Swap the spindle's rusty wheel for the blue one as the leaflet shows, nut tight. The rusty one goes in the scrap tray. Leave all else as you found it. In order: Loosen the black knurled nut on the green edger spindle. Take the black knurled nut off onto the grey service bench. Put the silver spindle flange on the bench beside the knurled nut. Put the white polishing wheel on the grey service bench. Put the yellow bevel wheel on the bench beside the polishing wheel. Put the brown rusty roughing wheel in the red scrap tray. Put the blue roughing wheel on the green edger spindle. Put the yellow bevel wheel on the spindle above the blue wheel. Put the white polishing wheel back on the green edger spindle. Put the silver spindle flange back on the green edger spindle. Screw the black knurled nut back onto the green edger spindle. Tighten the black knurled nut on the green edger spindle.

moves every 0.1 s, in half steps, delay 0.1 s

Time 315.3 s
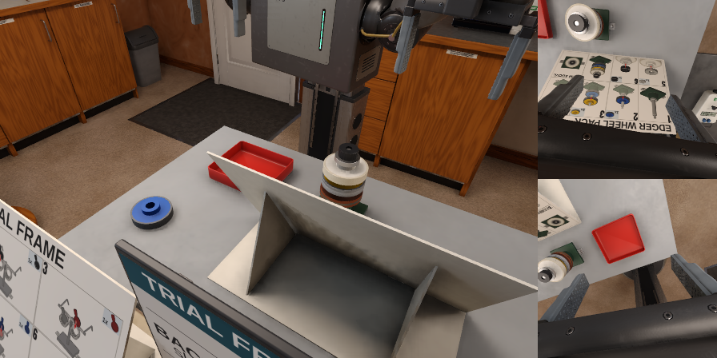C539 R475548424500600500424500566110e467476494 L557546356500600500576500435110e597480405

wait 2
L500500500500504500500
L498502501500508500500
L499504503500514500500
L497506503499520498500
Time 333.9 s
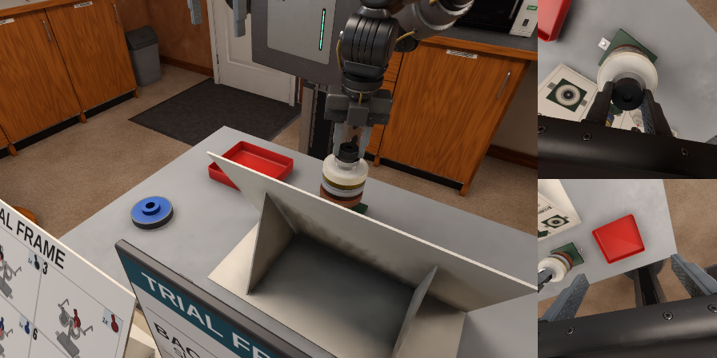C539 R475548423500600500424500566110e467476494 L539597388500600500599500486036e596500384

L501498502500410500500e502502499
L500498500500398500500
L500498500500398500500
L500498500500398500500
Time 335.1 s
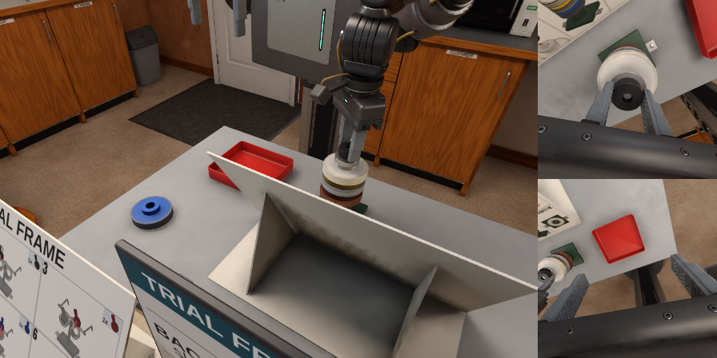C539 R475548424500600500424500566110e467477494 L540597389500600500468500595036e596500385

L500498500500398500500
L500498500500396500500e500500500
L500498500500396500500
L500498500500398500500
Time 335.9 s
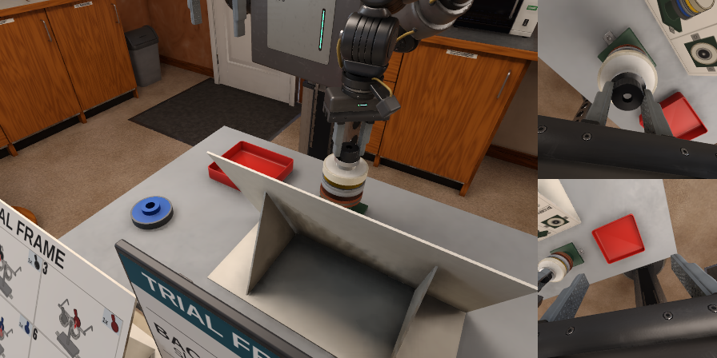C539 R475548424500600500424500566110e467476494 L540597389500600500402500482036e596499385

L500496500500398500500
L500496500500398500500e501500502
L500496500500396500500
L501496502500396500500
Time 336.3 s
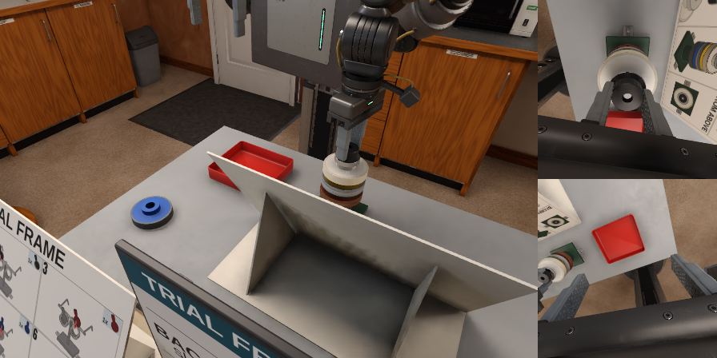C539 R475548423500600500424500566110e467476494 L539597389500600500436500423036e595499385

L501496502500396500500
L501496502500396500500e503500501
L501496502500398500500
L503496501500398500500
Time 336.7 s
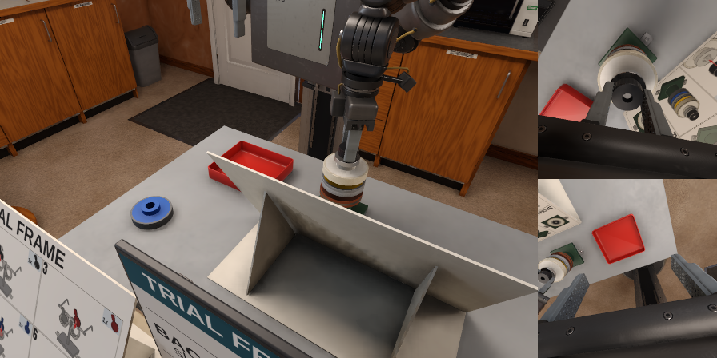C539 R475548423500600500424500566110e467477494 L539597389500600500503500400036e595499386

L503496501500400500500
L503496501500416500500e502500499
L501496502500438500500
L501496502500466500500
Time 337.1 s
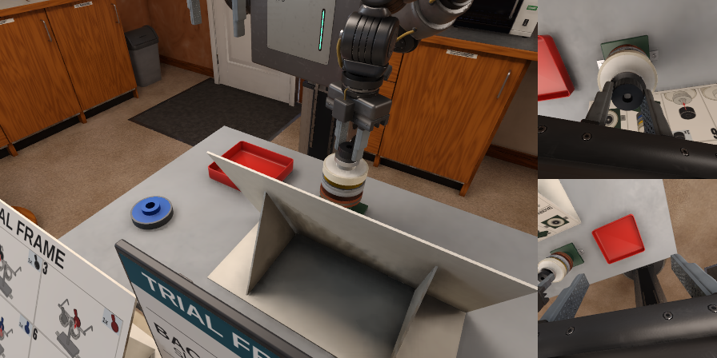C539 R475548423500600500424500566110e467477494 L539597388500600500561500421036e596499386

hold
hold
hold
L501498502500500500514
L503500501500504500500
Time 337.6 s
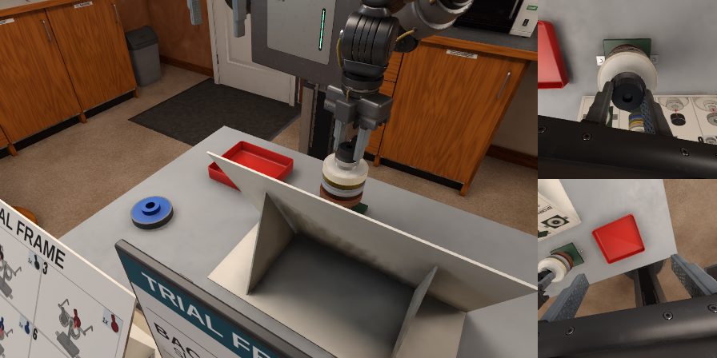C539 R475548423500600500424500566110e467476494 L539597388500600500568500427036e595499386

L501500502500520500500
L500500500500544500500
L499500498500574500500
L499500498500596500500e502504499
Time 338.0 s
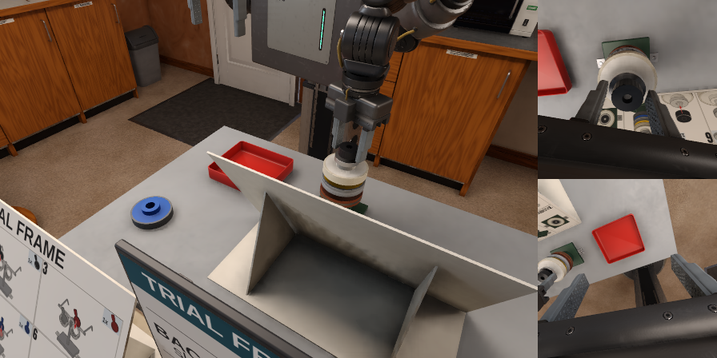C539 R475548424500600500424500566110e467476494 L540597389500600500558500418050e595499386

L500500500500606500500
L501500502500608500500
L501500502500608500500e499502498
L498500501500610500500
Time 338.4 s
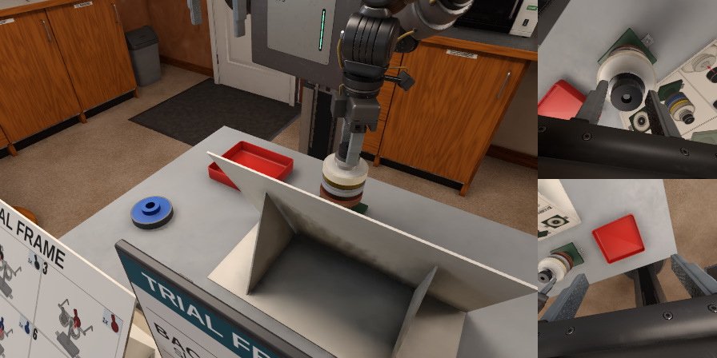C539 R475548423500600500424500566110e467477494 L540597388500600500492500400050e596499386

L498500501500610500500
L500500500500610500500
L501498502498610501500e502502499
L501498502498610501500
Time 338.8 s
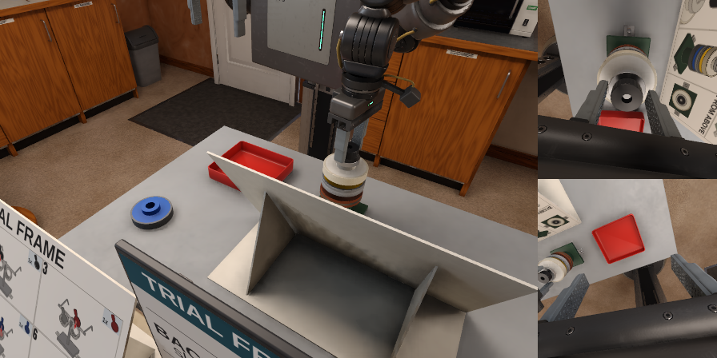C539 R475548423500600500424500566110e467477494 L539597388500600500426500433050e595499385

L500500500500608500500
L500500500500610500500
L498500501500610500500e499504498
L498500501500610500500
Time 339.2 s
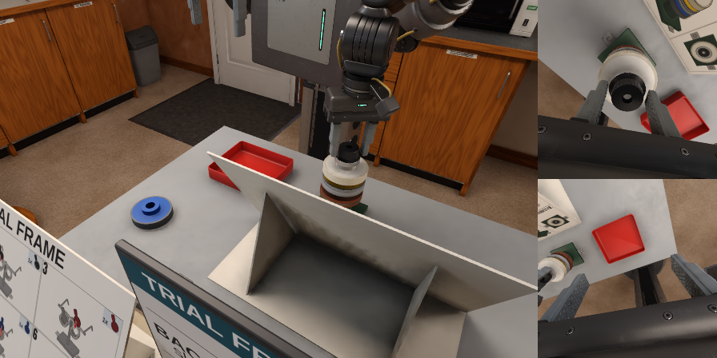C539 R475548424500600500424500566110e467476494 L540597388500600500400500503050e596499385

L500500500500608500500
L500498500500610500500
L501498502500610500500e501502497
L501500502500610500500
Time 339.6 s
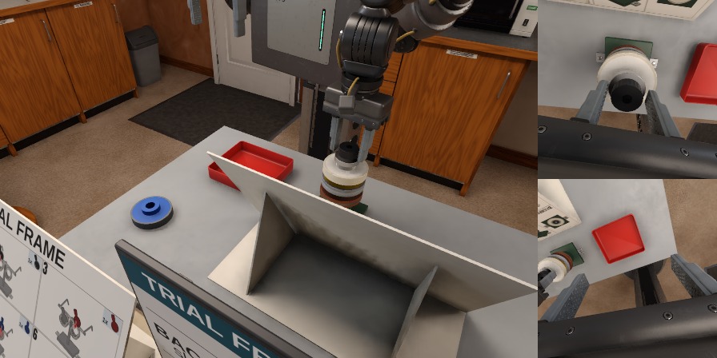C539 R475548423500600500424500566110e467477494 L539597388500600500430500571050e595499385

L502500499500608500500
L502500499500608500500
L500498500500610500500e504504499
L498500501500610500500
